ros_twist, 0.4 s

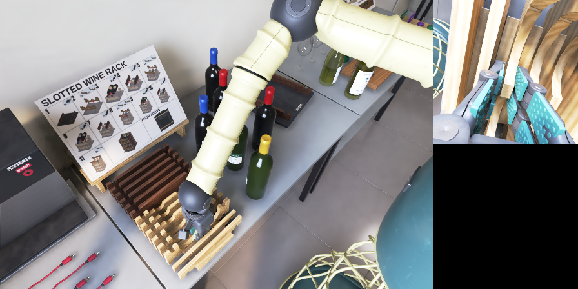R 559 267 843, 0 0 -100, 100 -5 0, 16. Base. Camera 276 491 1708, 43 -46 -77, -73 -68 0

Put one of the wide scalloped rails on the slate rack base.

twist: {linear: {x: 0.000, y: 0.000, z: 0.000}, angular: {x: 0.00, y: 0.00, z: 0.00}}
gripper: {position: 0.000}
cmd_vel: {linear: {x: 0.000, y: 0.000}, angular: {z: 0.000}}
